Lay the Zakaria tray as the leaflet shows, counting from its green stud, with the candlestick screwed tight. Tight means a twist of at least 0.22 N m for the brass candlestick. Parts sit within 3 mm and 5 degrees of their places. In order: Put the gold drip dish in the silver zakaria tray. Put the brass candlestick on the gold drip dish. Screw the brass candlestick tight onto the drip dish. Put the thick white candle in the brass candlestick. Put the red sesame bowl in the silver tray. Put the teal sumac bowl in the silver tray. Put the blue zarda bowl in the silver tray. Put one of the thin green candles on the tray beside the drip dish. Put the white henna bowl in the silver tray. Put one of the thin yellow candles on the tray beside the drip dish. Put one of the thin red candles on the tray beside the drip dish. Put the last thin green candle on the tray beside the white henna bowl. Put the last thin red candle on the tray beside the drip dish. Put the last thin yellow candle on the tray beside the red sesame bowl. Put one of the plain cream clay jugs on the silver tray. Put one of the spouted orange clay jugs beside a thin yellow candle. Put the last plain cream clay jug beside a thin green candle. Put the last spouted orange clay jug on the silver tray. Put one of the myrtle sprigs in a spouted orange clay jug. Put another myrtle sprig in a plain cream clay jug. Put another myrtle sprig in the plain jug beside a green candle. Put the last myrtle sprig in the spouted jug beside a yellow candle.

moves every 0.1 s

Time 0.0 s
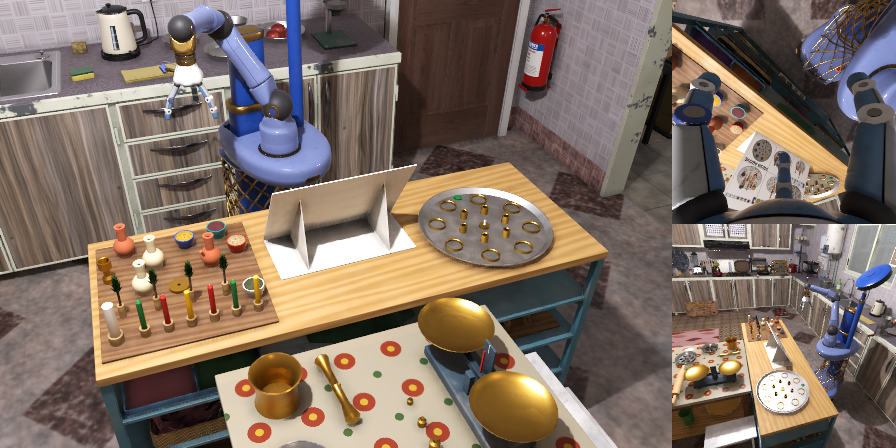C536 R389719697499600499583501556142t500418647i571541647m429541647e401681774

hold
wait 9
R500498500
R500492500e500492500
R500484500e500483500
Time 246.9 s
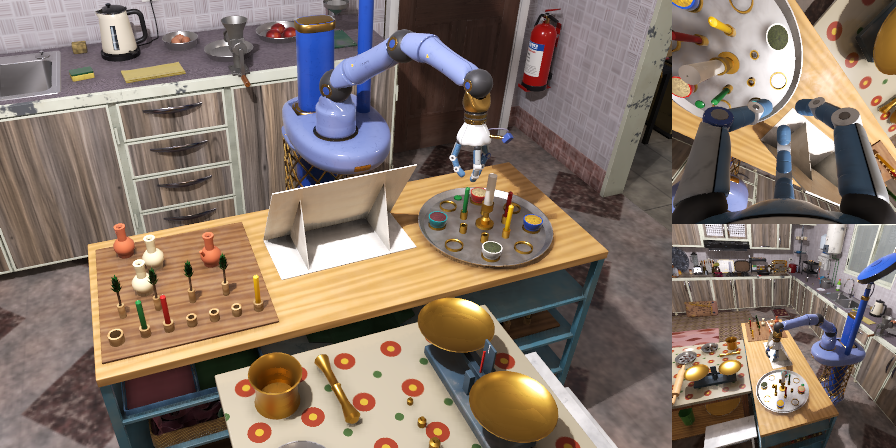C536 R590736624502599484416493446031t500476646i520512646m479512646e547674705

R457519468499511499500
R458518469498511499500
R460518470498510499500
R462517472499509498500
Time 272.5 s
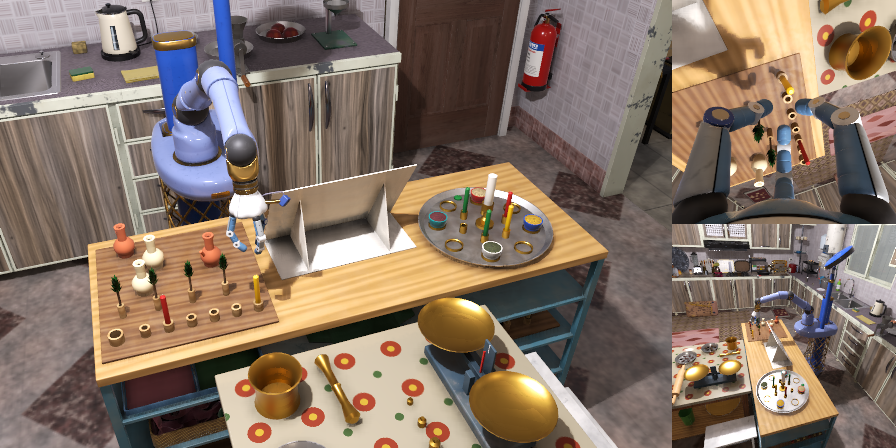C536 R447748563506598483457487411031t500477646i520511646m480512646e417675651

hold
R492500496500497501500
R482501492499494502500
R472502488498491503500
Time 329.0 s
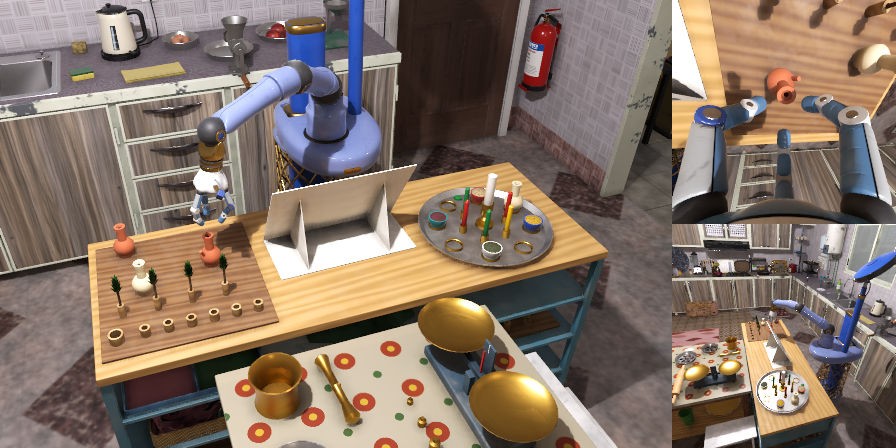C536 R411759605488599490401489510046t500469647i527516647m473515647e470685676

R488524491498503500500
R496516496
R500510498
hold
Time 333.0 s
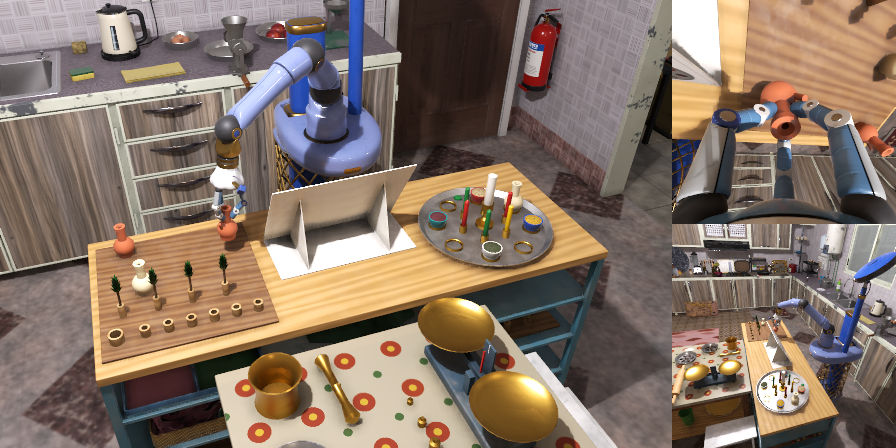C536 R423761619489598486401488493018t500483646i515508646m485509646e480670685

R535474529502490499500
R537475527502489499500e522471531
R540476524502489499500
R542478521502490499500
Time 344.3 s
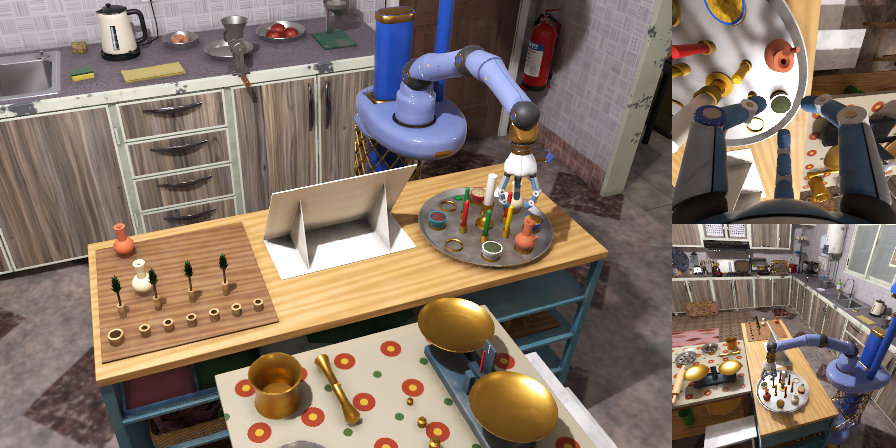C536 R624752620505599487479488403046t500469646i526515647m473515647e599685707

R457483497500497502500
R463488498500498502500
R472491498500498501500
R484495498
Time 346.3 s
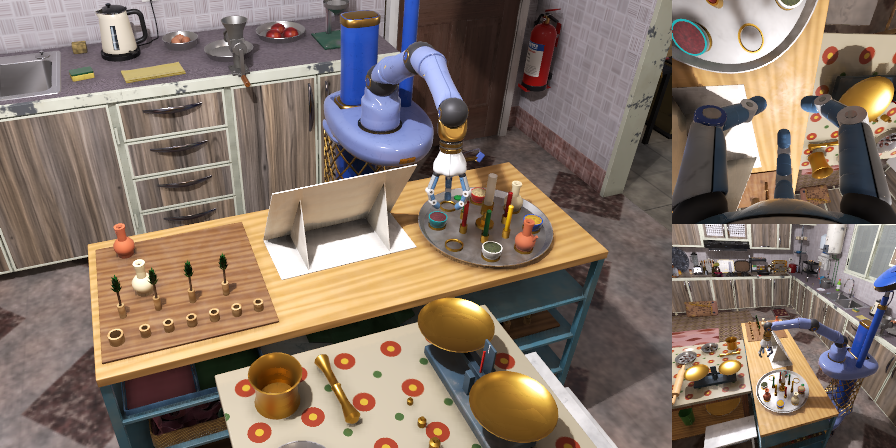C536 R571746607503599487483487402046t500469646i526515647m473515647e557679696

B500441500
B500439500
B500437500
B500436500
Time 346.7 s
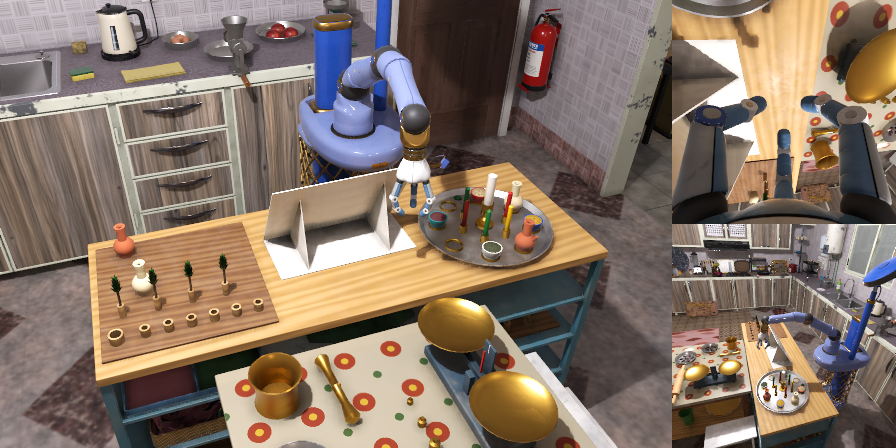C536 R546746598503599487483487402046t500469646i526515647m473515647e532679687

B500437500
B500436500
B500437499
B500438499
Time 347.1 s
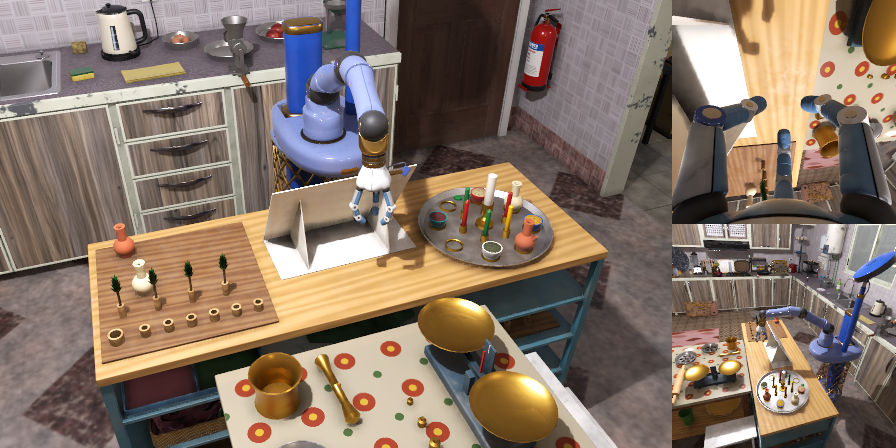C536 R520746589503599487483487402046t500469646i526515647m473515647e506679678

B500440500
B500442500
B500446500
B500449500
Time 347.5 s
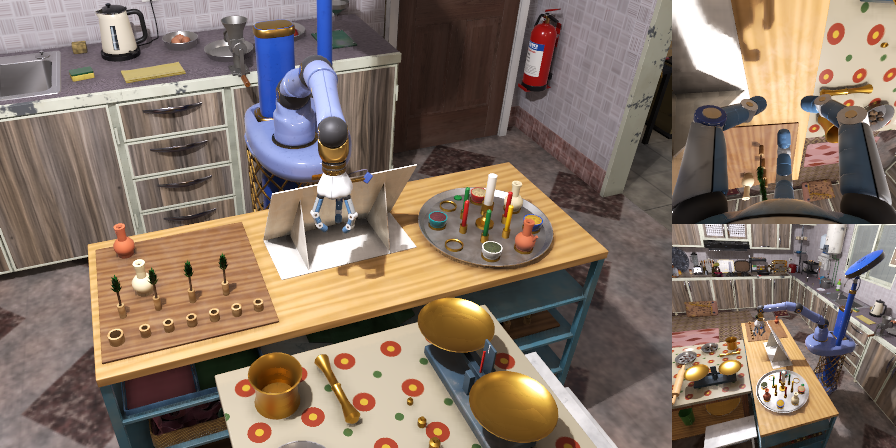C536 R496746581503599487483487402046t500469646i526515647m473515647e482679670

B500452500
B500457500
B500462500
B500466500
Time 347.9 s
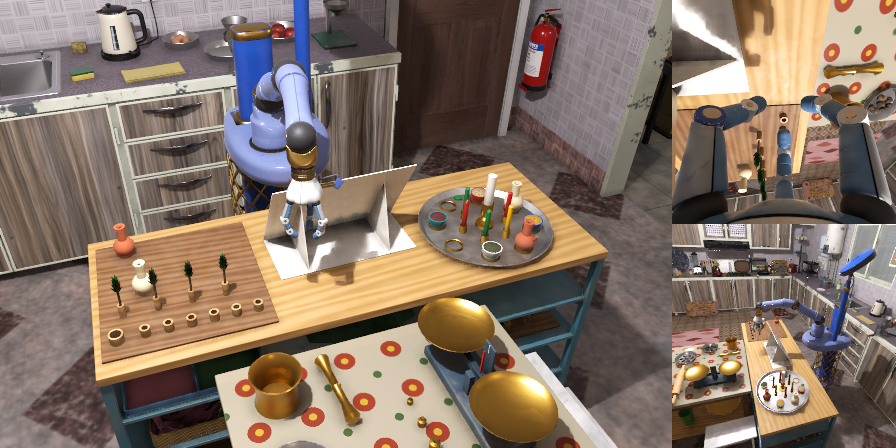C536 R478746575503599487483487402046t500469646i526515647m473515647e464679664

B500471500
B500478500
B500484500
B500489500
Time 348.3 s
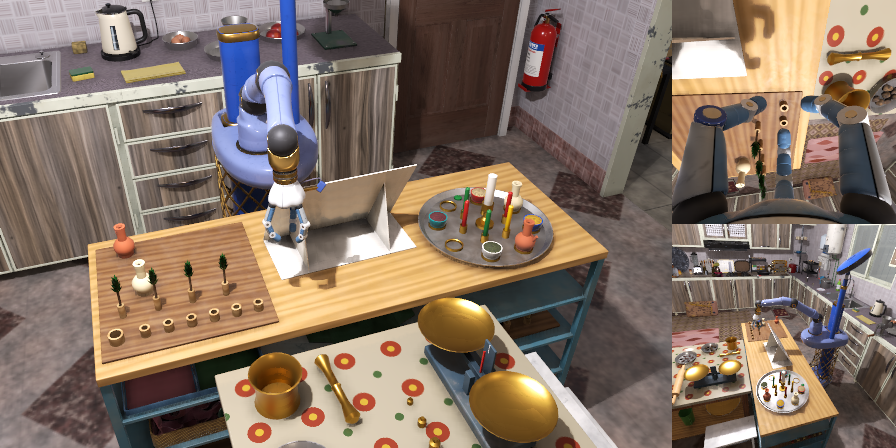C536 R469746571503599487483487402046t500469646i526515647m473515647e454679660

B500494500
hold
hold
hold
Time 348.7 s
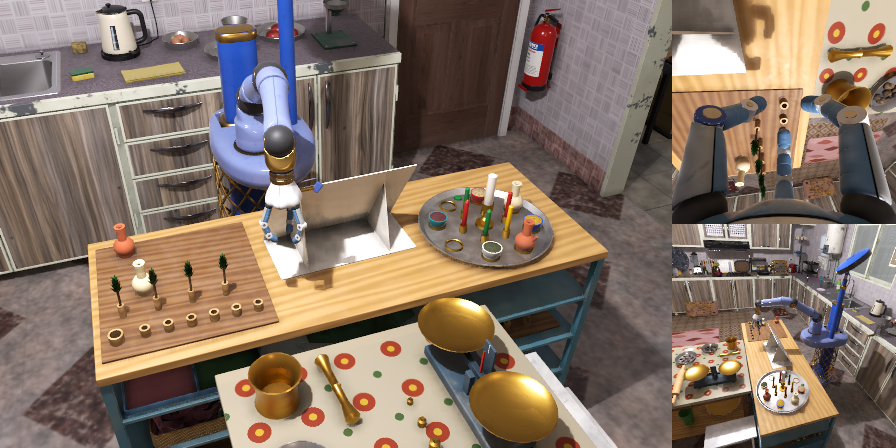C536 R467746571503599487483487402046t500469646i526515647m473515647e453679660

hold
R490500500500499500500
R479501501
R467502501499498501500
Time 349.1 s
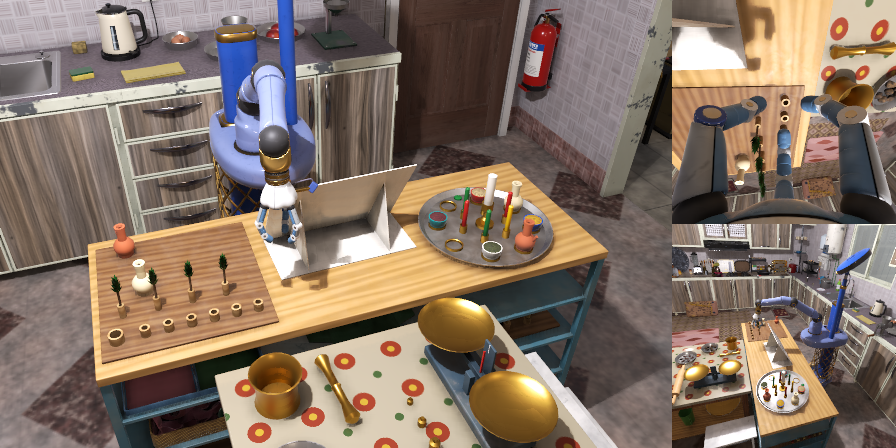C536 R463746571503599487484487402046t500469646i526515647m473515647e451678660

R459502501499497502500
R453502502500497502500
R450502502500497502500
R448503502499497502500
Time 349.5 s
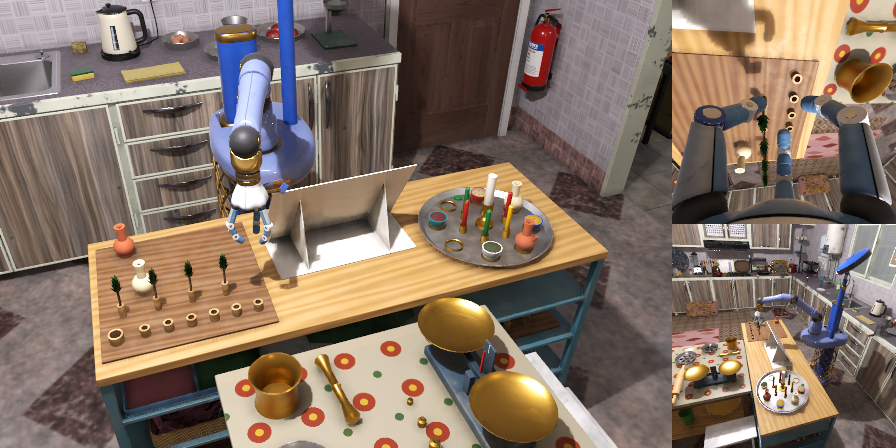C536 R443747572501599486489486402046t500469646i526515647m473515647e443674662

R448503502499497502500
R448503501500496502500
R448504501500496502500
R449506501500497502500
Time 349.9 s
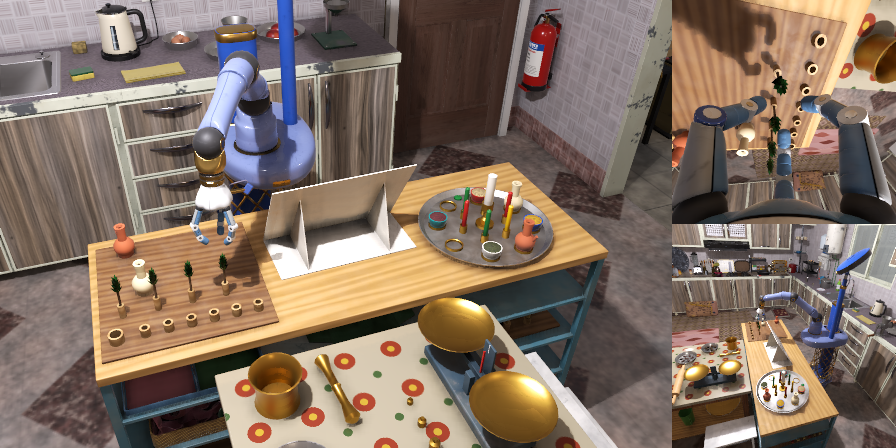C536 R421749572500599485495485401046t500469646i526515647m473515647e433673661

R449508502499497502500
R449510502499497502500
R449510502500497502500
R449511501500497502500
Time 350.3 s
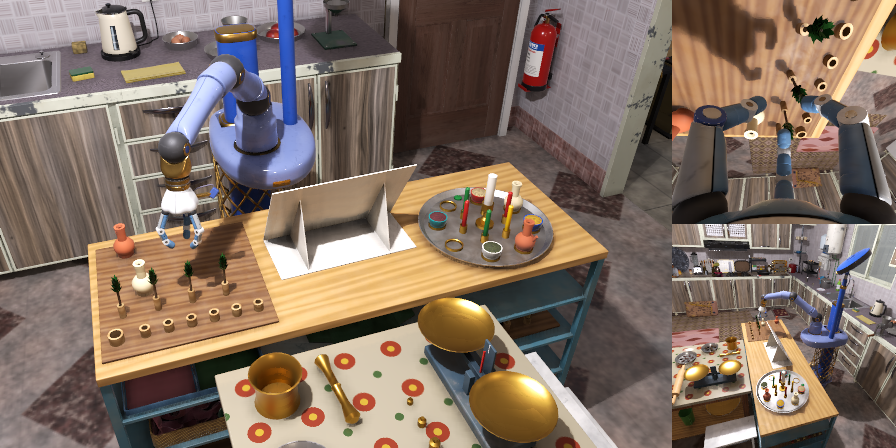C536 R398753573498599485500485401046t500469646i526515647m473515647e423675660

R450512501499497502500
R450513501499496502500
R452514501499496502500
R460516501
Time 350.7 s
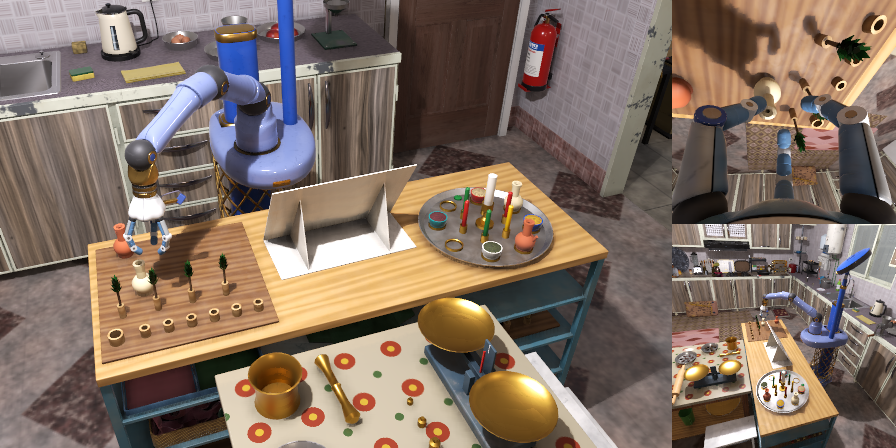C536 R377758574497599484506484401046t500469646i526515647m473515647e411682658

R471516501500499502500
R485514501
R495511500
R500506500
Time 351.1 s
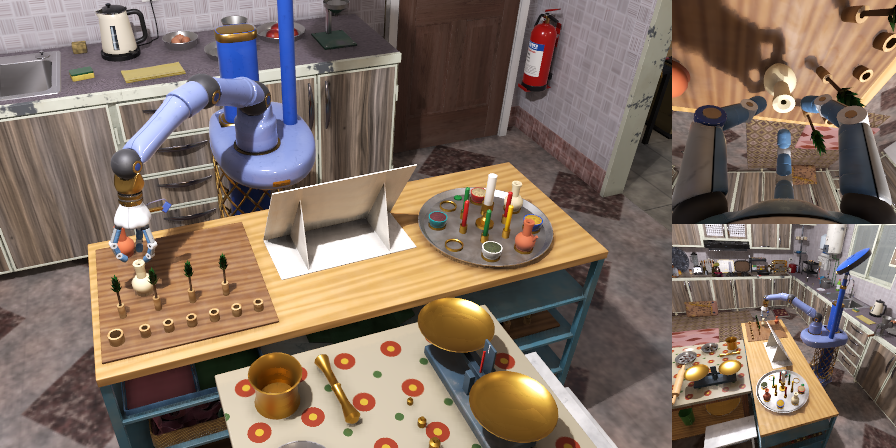C536 R368765574495599484507484401046t500469646i526515647m473515647e407687656

hold
hold
R500507499
R500516498499499500500
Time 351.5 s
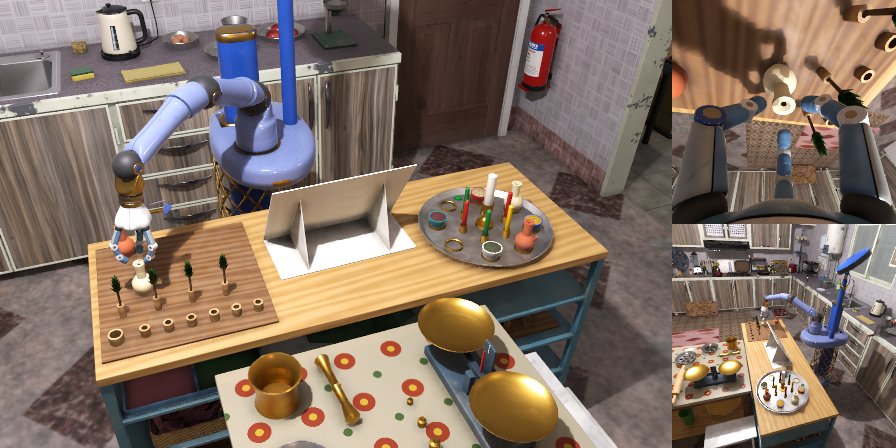C536 R368766574495599484507484402046t500469646i526515647m473515647e407688656

R500521498
R499522499
R500517500
R500509500
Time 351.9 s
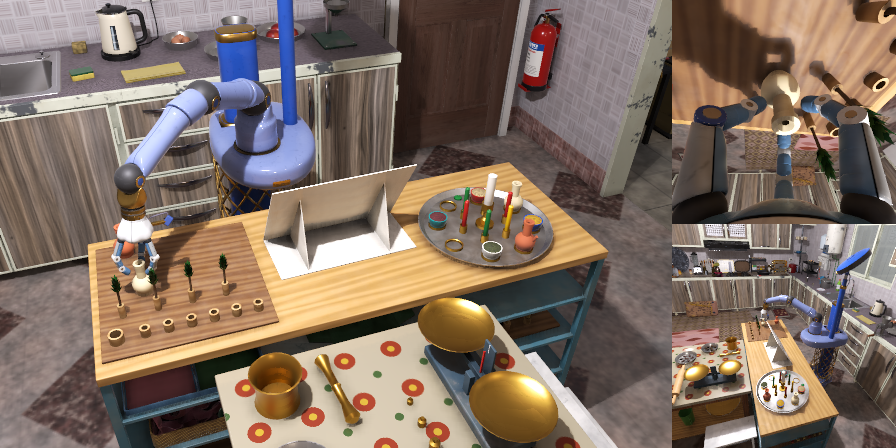C536 R368775574495598483508483402046t500469646i526515647m473515647e406691655

R500503500
R500501500
hold
hold
Rt500502500i497498500m503498500
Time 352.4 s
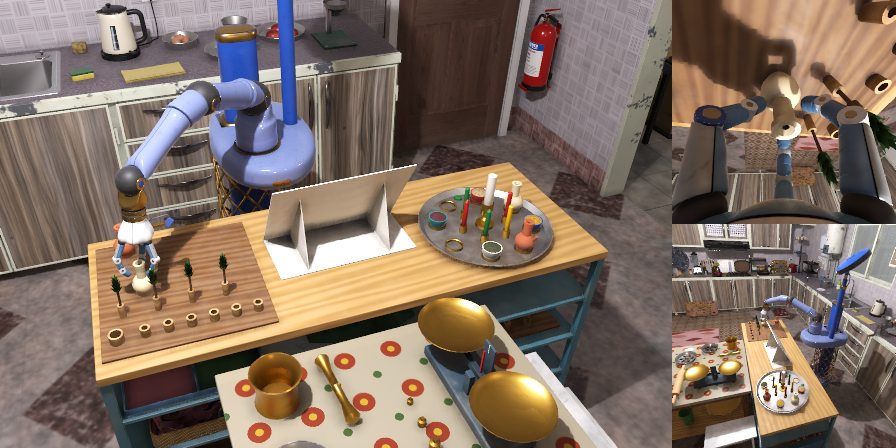C536 R368776574495598483508483402046t500469646i526515647m473515647e406691654

Rt500505500i495497500m505497500
hold
Rt500504500i495497500m505497500
Rt500504500i495497500m505497500
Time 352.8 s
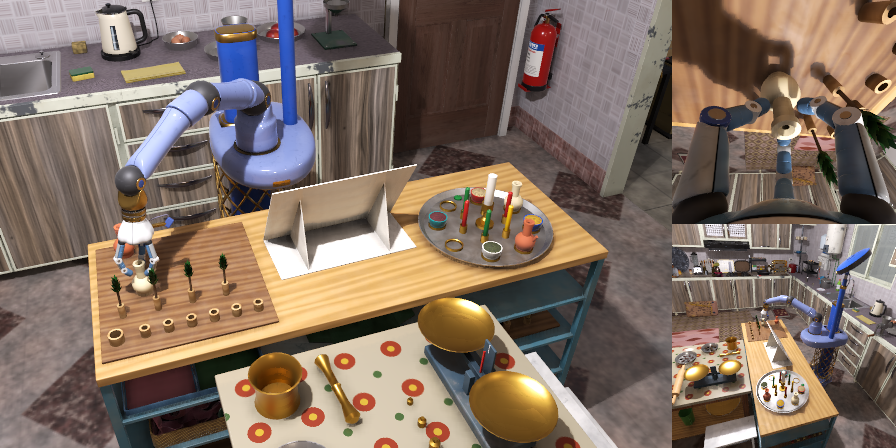C536 R368776574495598483508483402035t500474646i522512647m478513647e406691655

Rt500504500i495497500m505497500
Rt500504501i495497500m505497500
Rt500504501i495497500m505497500
Rt500505500i495497500m505497500
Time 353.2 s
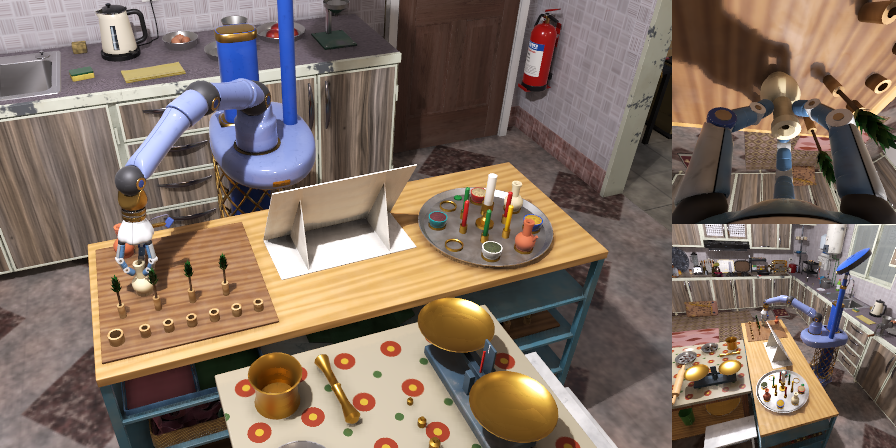C536 R368776574495598483508483402023t500479647i516509647m483509647e406691655

Rt500506499i499500499m505497499
Rt500503499i497498498m503499499
Rt500507497i490495495m509495495
Rt500511495i484491492m514492492
Rt500510496i485492493m513492493
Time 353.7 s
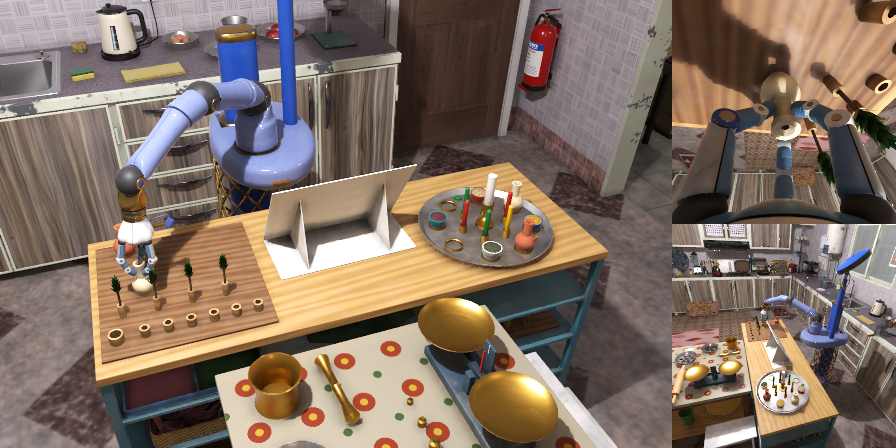C536 R368776574495598483508483402019t500482647i515509647m485508647e406691654

Rt500509496i486492493m512493493
R500498500
R501492501
R504485504m512494494
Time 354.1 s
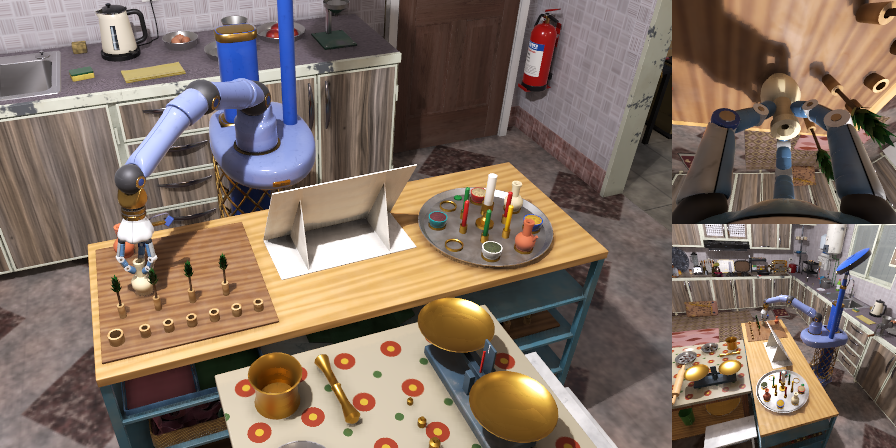C536 R369774574495598483508483402019t500481647i515508647m485508646e406690655

R512480511500499500500
R521478519500498500500t500510495m513494493
R531480528500497500500t500512494i484491491m515493492
R537483533501496500500t500513494i483490490m516492491
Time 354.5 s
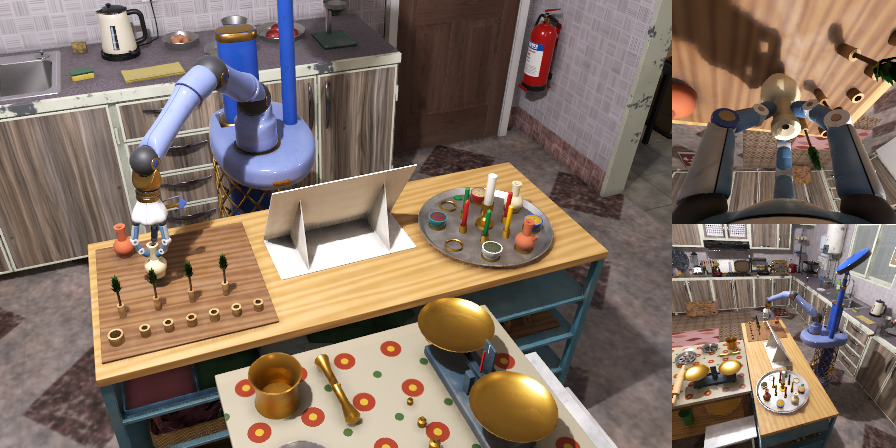C536 R379766583495598482511483402018t500482646i515508647m486508646e413676662

R540486535501495500500i482490490m517492491
R540488536501495500500e525467527
R540490536502496499500
R541491537502496499500
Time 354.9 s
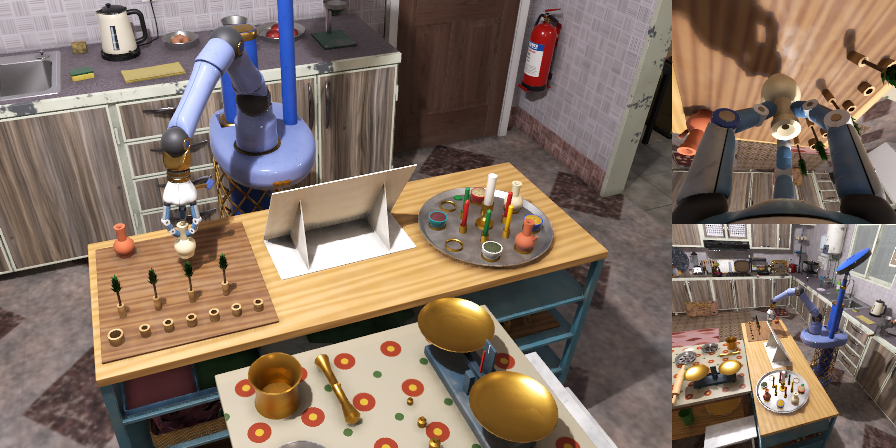C536 R397761598497598482518483403018t500482646i515508647m486508646e423660674

R541492536502496500500
R541493536501495500500
R542493536501495499500
R541494536502496499500
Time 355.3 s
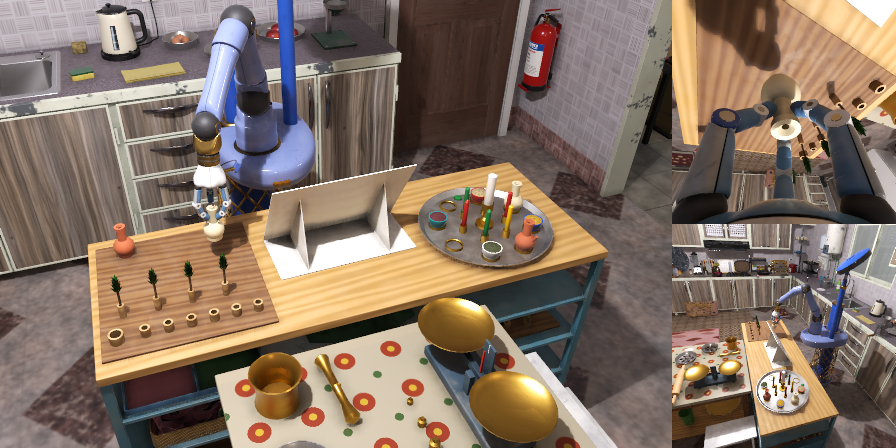C536 R415758614498598482525483405018t500482646i515508647m486508646e430650688

R541494536502496500500
R541494534501496500500
R542495533501496500500
R543495532501495500500
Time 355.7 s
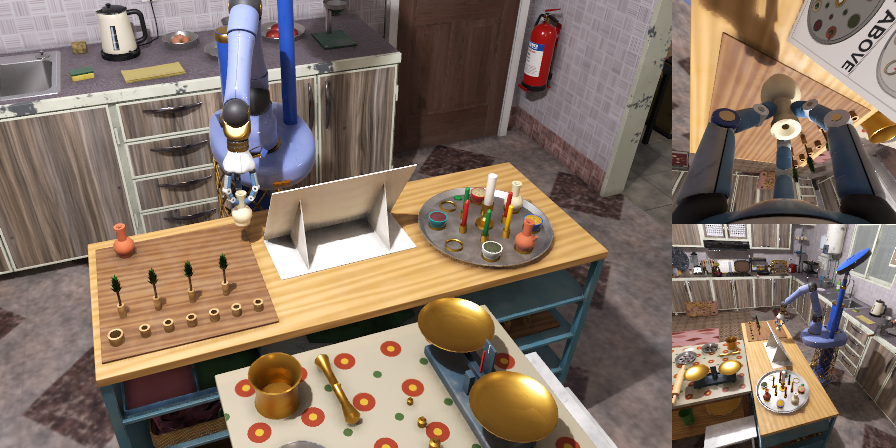C536 R433756628498598483531484406018t500482646i515508647m486508646e435644703

R545495531501495499500
R546495530501496499500
R546495529502496500500
R546495527502496500500
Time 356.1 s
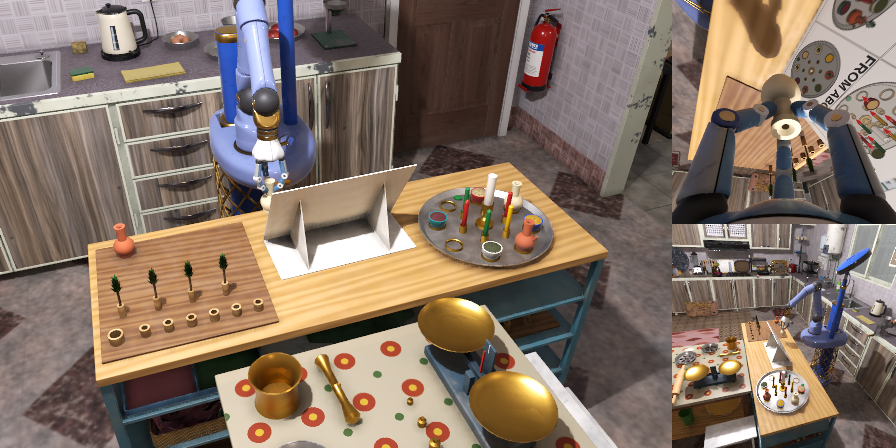C536 R453754641499599484537485408018t500482646i515508647m486508646e436642713

R548496526501495499500
R549496525500495499500
R550496524501496499500
R550496521501496500500
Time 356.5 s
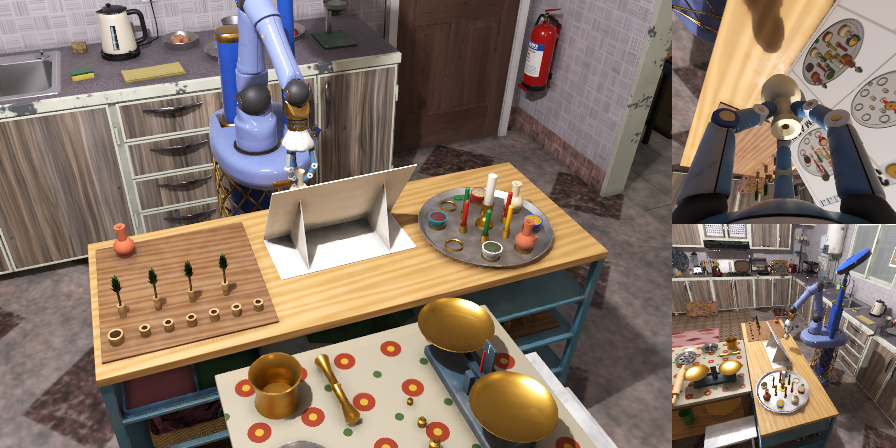C536 R474752652501599484542485411018t500482646i515508647m486508646e438641717

R551496519501495499500
R552496519501495499500
R552496518500496499500m517493491
R552497516500496499500
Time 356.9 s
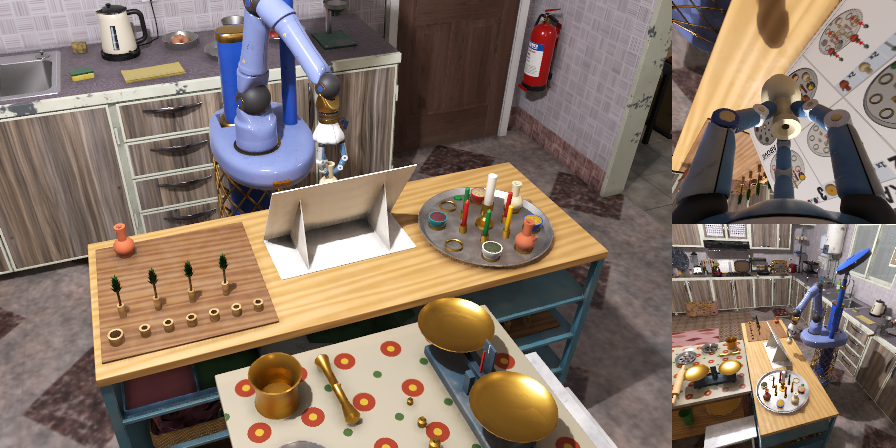C536 R497751660502599484548485414018t500482646i515508647m486508646e444642715

R552497514500495499500
R553497513501495499500
R554497512500495499500
R554497511500496499500
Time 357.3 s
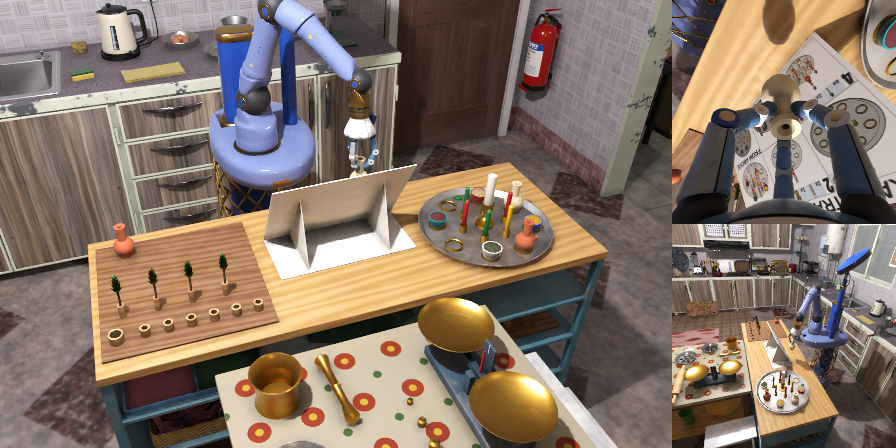C536 R520750665503599484554485417018t500482646i515508647m486508646e454646709

R553498510500496499500
R554499509500495499500
R553500508500495499500
R554500508500495499500
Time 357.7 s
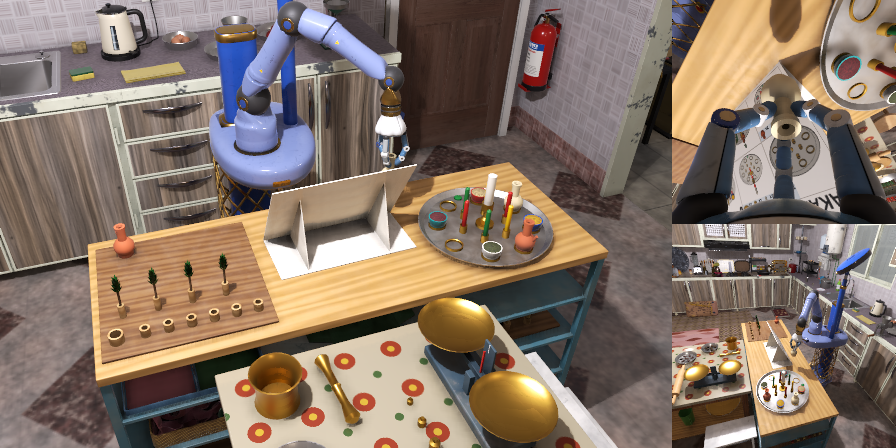C536 R543750669504599485560486421018t500482646i515508647m486508646e469653704

R554502508500496499500
R553504509499496499500i481490489m518494491
R553507508499495499500
R553510508500495499500
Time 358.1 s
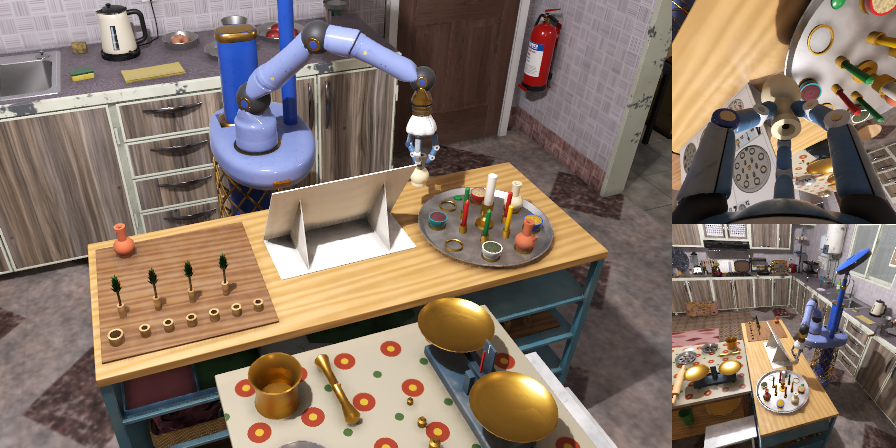C536 R567752673504599486565486425018t500482646i515508647m486508646e485665701

R551515507500496499500
R548520507499496499500
R540528506499496498500
R531535504499497498500
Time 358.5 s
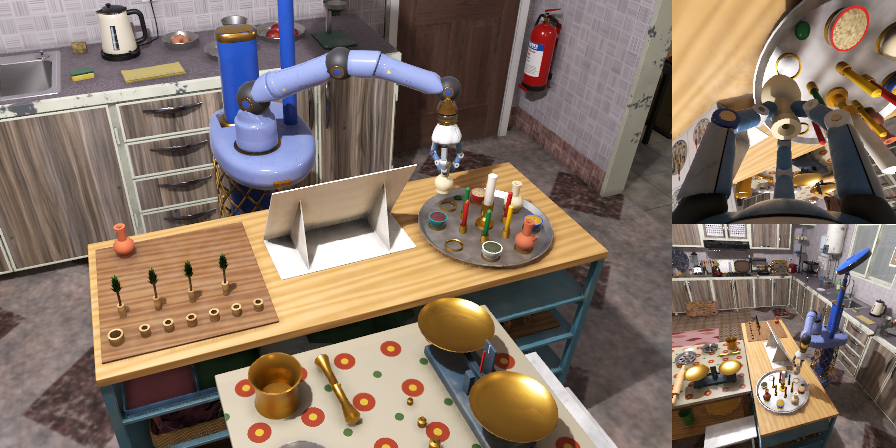C536 R586763676506599486568486428018t500482646i515509647m486508646e502685702

R518533501
R509527500
R503516500
R500508499
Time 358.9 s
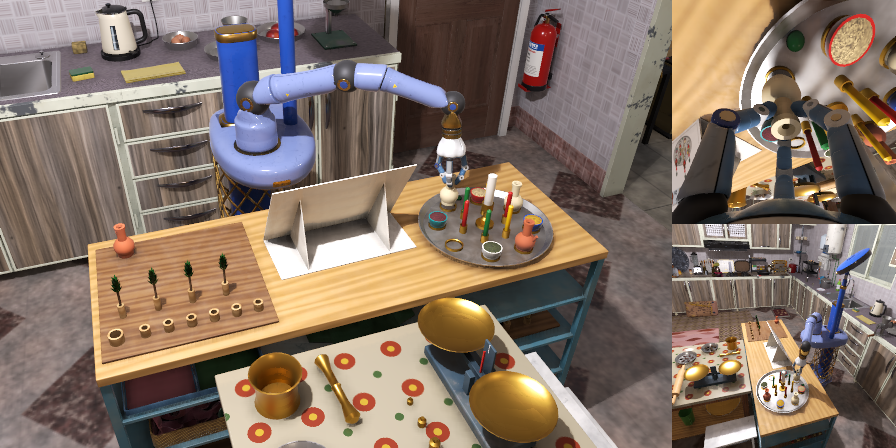C536 R589773676506599485569485429018t500482646i515509647m486508646e507696703

hold
hold
R500499500
hold
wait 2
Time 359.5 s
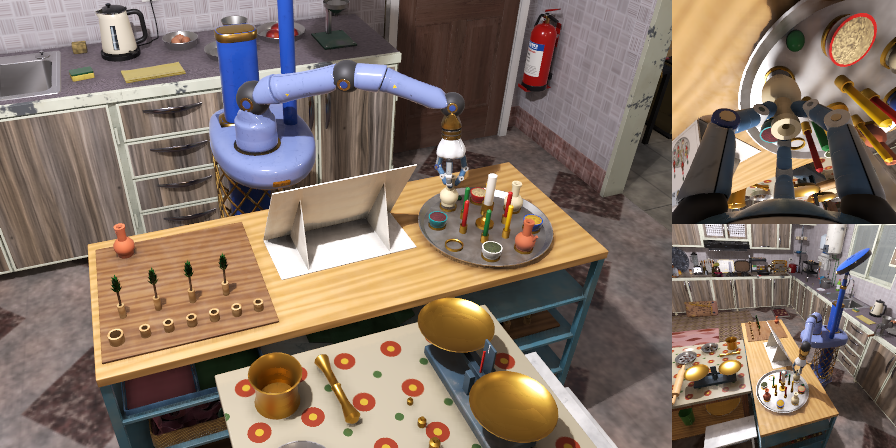C536 R589773676507599485569485429018t500482646i515509647m486508646e507695702

R500500499502500500500
R500502498505500500500
R501503498506500500500
R501502499
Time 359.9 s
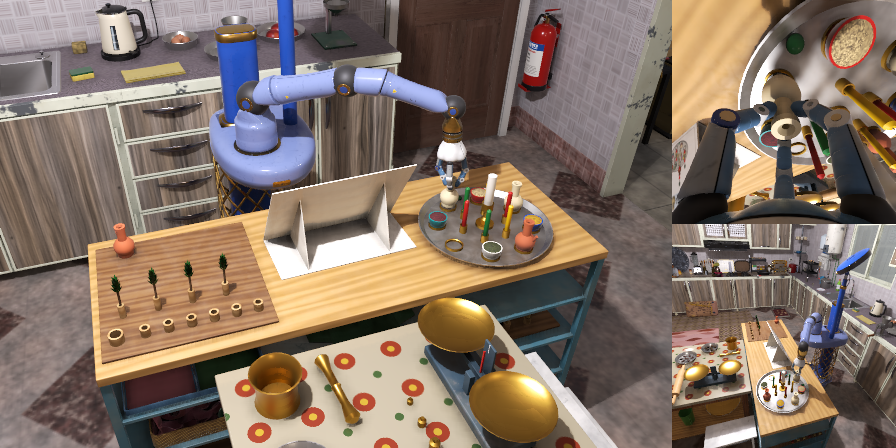C536 R590774676507599491569489428018t500482646i515509647m486508646e507698700

R500502499
R499503500
R499504499
R500504498
